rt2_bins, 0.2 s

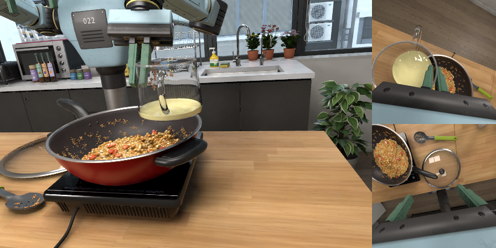R 421 27 433, 0 0 -100, 0 -100 0, 110. L 640 372 271, 51 -1 -86, 13 -99 9, 7. Camera 1081 549 349, -92 -20 -34, -19 98 -8

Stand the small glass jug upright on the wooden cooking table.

0 128 128 128 128 128 128 0 123 150 128 128 130 137 255
